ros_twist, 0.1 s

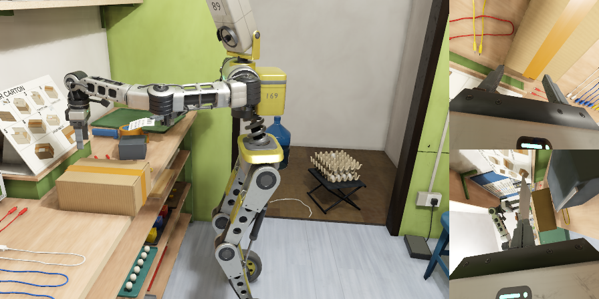R 415 -142 163, 60 80 0, 0 0 -100, 0. L 619 224 202, 4 0 -100, -7 100 0, 80. Base. Camera 239 1469 675, -8 -92 -38, -100 9 1

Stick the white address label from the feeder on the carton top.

right_twist: {linear: {x: -0.006, y: 0.005, z: 0.007}, angular: {x: 0.00, y: 0.00, z: 0.00}}
right_gripper: {position: 0.001}
left_twist: {linear: {x: -0.010, y: 0.002, z: 0.003}, angular: {x: 0.00, y: 0.00, z: 0.00}}
left_gripper: {position: 0.080}
cmd_vel: {linear: {x: 0.000, y: 0.000}, angular: {z: 0.00}}
